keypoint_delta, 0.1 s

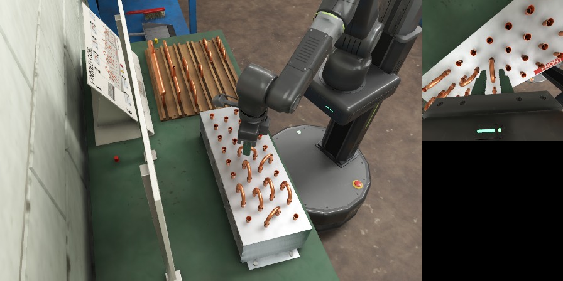R 106 768 595, 0 100 0, 26 0 97, 26. Base. Camera 926, 1 78 62, 100 -1 0

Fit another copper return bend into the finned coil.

R498480509498499499500500498 B500500500
